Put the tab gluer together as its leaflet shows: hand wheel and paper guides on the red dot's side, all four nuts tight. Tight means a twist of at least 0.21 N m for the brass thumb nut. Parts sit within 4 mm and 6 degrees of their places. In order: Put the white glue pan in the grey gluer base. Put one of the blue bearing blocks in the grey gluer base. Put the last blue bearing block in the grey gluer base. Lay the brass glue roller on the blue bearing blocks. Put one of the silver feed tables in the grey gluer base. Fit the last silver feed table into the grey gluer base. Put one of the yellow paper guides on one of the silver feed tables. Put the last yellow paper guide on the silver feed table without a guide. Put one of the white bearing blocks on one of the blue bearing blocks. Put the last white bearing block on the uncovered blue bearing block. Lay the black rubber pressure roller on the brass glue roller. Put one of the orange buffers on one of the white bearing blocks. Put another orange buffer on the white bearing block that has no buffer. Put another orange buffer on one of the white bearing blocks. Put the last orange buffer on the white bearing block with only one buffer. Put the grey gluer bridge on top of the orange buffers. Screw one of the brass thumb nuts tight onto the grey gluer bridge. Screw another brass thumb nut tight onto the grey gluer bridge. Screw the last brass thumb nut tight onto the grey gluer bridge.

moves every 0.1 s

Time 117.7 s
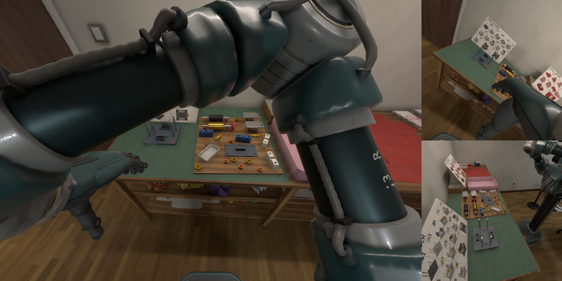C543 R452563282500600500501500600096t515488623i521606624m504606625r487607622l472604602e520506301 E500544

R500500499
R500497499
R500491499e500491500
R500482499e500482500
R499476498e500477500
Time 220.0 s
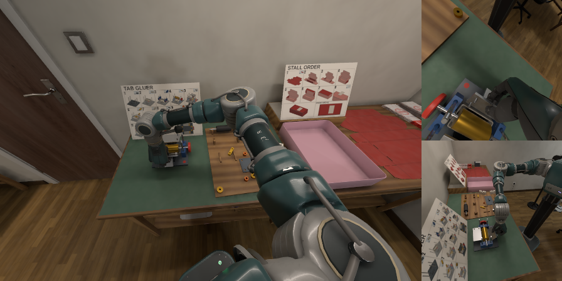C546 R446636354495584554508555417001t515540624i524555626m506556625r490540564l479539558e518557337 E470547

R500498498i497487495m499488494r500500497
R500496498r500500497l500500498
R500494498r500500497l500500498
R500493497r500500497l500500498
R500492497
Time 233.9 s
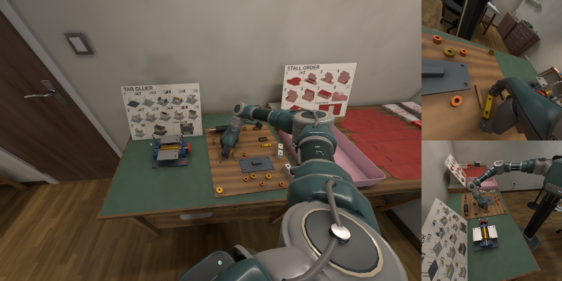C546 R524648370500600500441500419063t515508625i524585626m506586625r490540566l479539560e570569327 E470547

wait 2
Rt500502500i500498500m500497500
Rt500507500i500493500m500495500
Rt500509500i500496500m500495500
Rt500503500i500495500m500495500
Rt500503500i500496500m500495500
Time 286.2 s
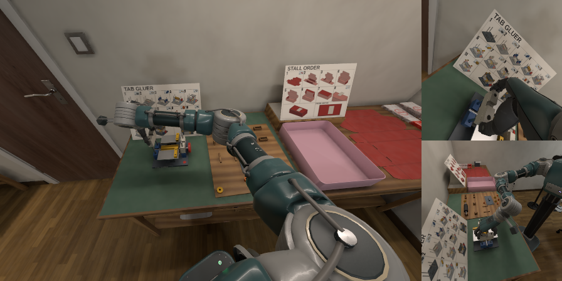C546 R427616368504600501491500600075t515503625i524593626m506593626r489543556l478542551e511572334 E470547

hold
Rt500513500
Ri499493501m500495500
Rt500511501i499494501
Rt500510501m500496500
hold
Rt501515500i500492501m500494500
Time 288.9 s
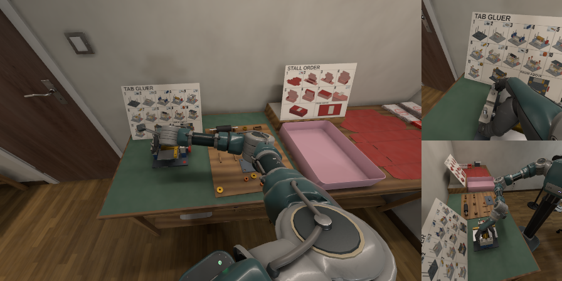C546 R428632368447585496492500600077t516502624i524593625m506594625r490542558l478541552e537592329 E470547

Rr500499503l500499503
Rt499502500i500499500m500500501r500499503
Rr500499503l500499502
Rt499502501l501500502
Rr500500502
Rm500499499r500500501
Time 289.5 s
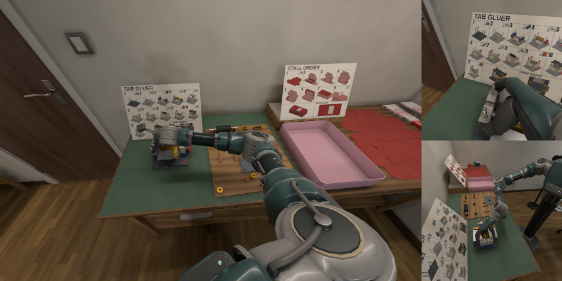C546 R428632369447585496492500600078t515501624i524594625m506594626r490540563l479540557e537592329 E470547

Rt500501500i500499500m500500499r500500499l500500499
Rt500500499i500501500m500501500
Rt500499499i500502500m500502501
Rt500498500i500503500m500503501
Rt500497500i500503500m500503500
Rt500493500i500505500m500506500r500500501l500500501
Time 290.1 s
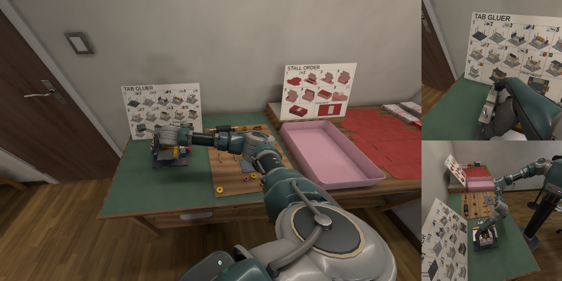C546 R428632369447585496492500600084t515498624i524597625m506597626r490540562l478540556e537592329 E470547

Rt500493500i500505500m500506499r500500502l500500502
Rm500503499l501499502
Rm500500499r500500502l501500502
R500498498i499500501m500499500r500500502
R500489498t500501500l500500501e500492504
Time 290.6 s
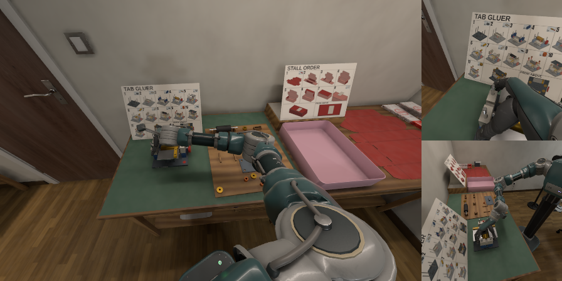C546 R428632368447585496491500600096t515491624i524602625m506602625r490540565l479539559e537592329 E470547

R500478499
R504469501500500498500l500500501
R510466504500500497500
R525473511501500495500
R539484518501499493500e527481503
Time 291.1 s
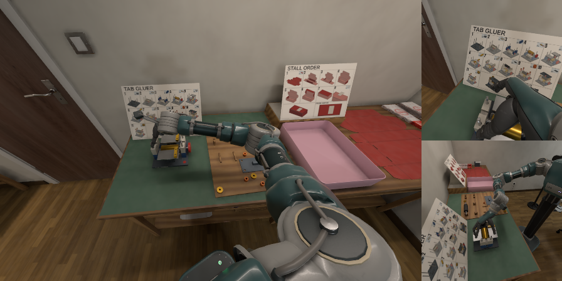C546 R433618371450587496492499600094t515492624i524602626m506602625r490540566l478539560e541584332 E470547

R547492521501499492500e532481501
R548495521500499491500
R547498520500499491500
R547499521501499492500
R547502521501499492500
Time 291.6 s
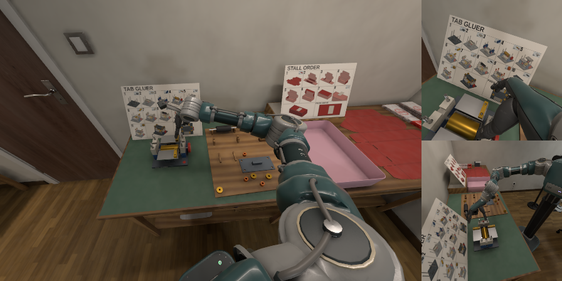C546 R459616382464593496490500599094t515493624i524602626m506602625r490540566l478539560e557576331 E470547

R547502521501500491500e524488494
R547503520501500491500e523489493
R547504520501499492500e521490493
R547506520501499492500e522492491
R548506520502499491500
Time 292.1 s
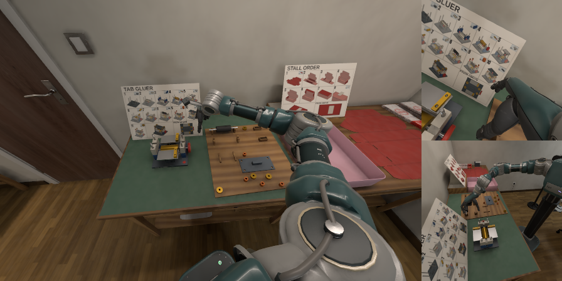C546 R482618393477597497489500599094t515493624i524602626m506602625r490540566l478539560e569571327 E470547

R547507520502500491500
R547509520501500492500
R545510519501499492500
R542511518501499492500
R537512516501500493500
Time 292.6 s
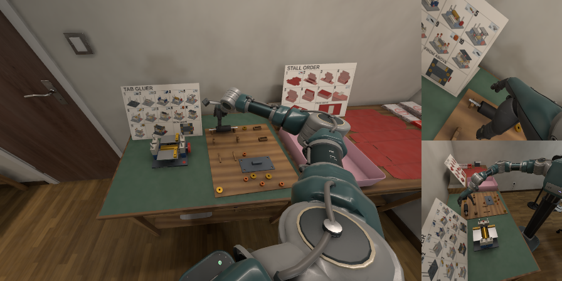C546 R507623404492600499487500599094t515493624i524602626m506602625r490540566l478539560e576569323 E470547

R530514513501500494500
R519516507501500495500
R508516503e498501501
R501510500
R500503499501500500500
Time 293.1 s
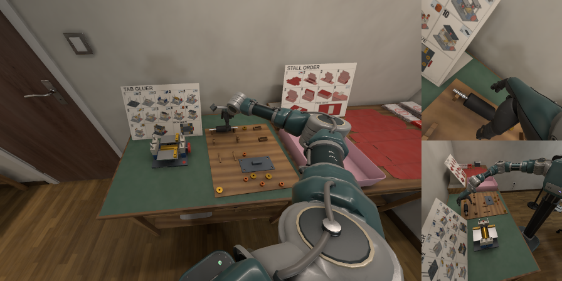C546 R519631409500600499487501599094t515493624i524602626m506602625r490540566l478539560e576569323 E470547

hold
R500499498
hold
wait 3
R499498499
hold
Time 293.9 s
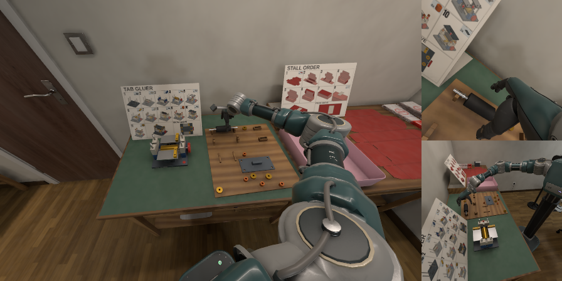C546 R519631409500600500487500599094t515493624i524602626m506602625r490540566l478539560e577570323 E470547

hold
hold
R498501498t500507501i500497500m500495500
R497503498500499500500t500513501i500491500m500489500
R496505499500499501500t500513500i500490499m500488500
R497505499t500510500i500491499m500488500
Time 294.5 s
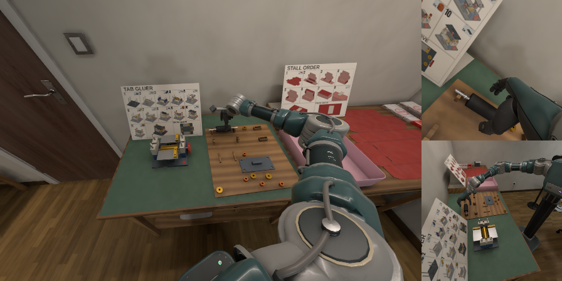C546 R518633409500600500486500599073t515504625i523592626m506592625r490540566l478539560e576570323 E470547

R496504499t500510500i500490500m500488500
R496504499500500501500t500505500i500494500m500495500
R498509499t500503500i500495500m500496500
R500513498t500502500i500495500m500498500
R500514498t500506499i500497500m500495499l501500499
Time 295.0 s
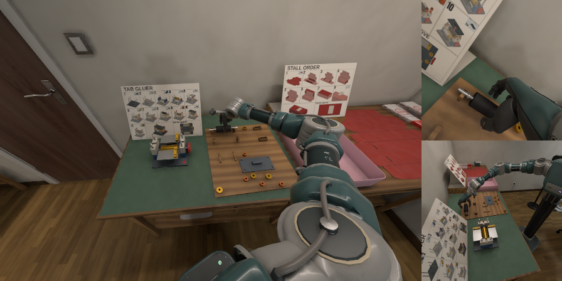C546 R517638409498600500486500599052t515513625i523581625m506580625r490540566l478539560e575572323 E470547

R499512499t499500500m500499500l501500500
R499509499t500505500i500496500m500497500
R500507498t500498500i500499500m500501500
Rt500499500
Rm500502500
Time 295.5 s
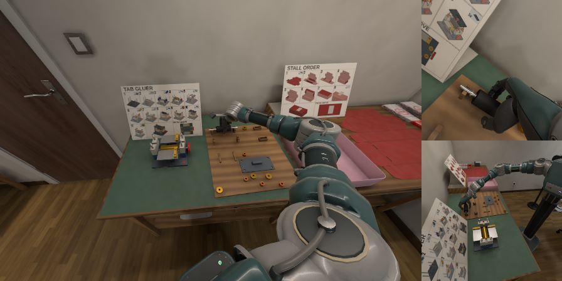C546 R517642409498600500486500599050t515514625i523579625m506580625r490540566l479539560e574574323 E470547

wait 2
R499499499t500506500i500494500m500495500
Rt500511500i500489500m500489500
Rt500512500i500488500m500488500
Rt500504500i500496500m500495500
Rt501507498i500497499m500499499r500500499l500500499
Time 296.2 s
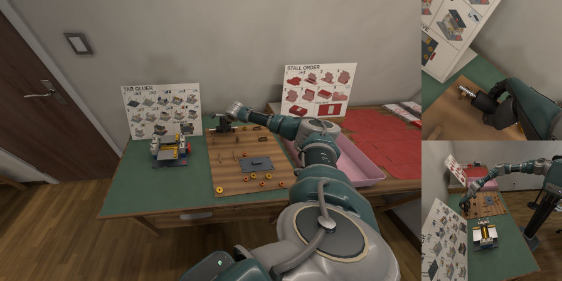C546 R517642409498600500486500599034t515522625i524571626m506571626r490540566l479539560e574574323 E470547

Rt502521493i499491497m500493496r500500497l500500497
Rt503533488i498484495m499486494
Rr500500497l501500497
Rt503533488i498481495m499483494r500500497
Rl501501498
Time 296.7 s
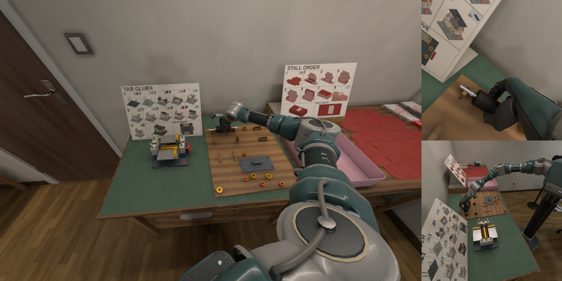C546 R517642409498600500486500599031t515525624i523571625m506571625r490540562l479539556e574574323 E470547

R500494499r500500497l500500498
R500486498
R498475498r500501497l500500498
R495465496
R489460493
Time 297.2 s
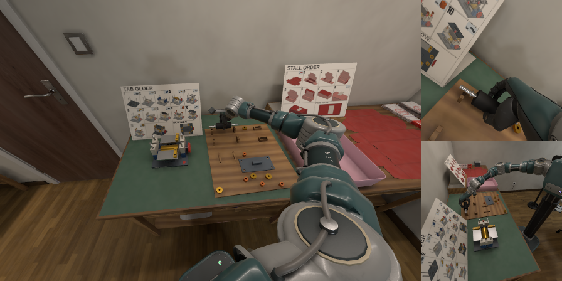C547 R516633409498600500486500599031t515524624i523570625m506570625r490541558l479540553e575571323 E470547

R480457487500500499500r500501498l500501499
R471458483
R466460481e489489509
R463463479500501500500r499502499l500501499
R461466477
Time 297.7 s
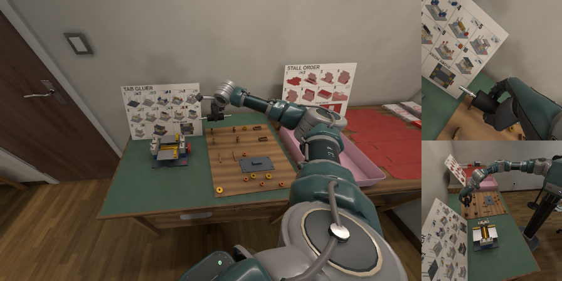C546 R502613401499600500487500599031t515524624i523570625m506570625r490542556l478541551e572566326 E470547

R458471476500501500500
R457475475
R455481474500501499500
R453487473
R452494473e465499512
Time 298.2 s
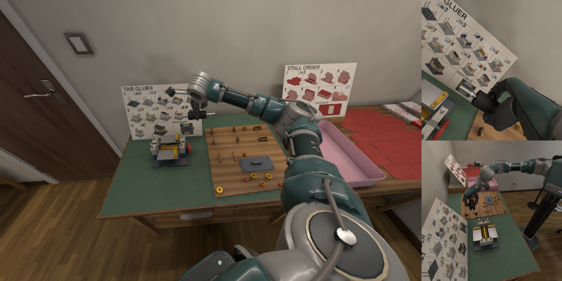C546 R481602390499600500489499599031t515524624i523570625m506570625r489543556l478542551e558565333 E470547

R453501473499501500500
R454508473
R455516473500501500500
R457522475
R461527477500501499500e465512501
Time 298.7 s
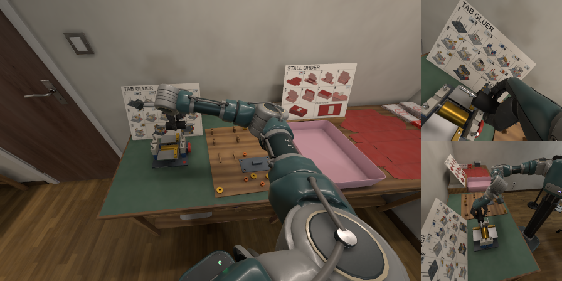C546 R455608375500600500490500600031t515524624i523570625m506570625r489543556l478542551e539569337 E470547

R469530481
R478530486
R488528491
R496524496
R499516498
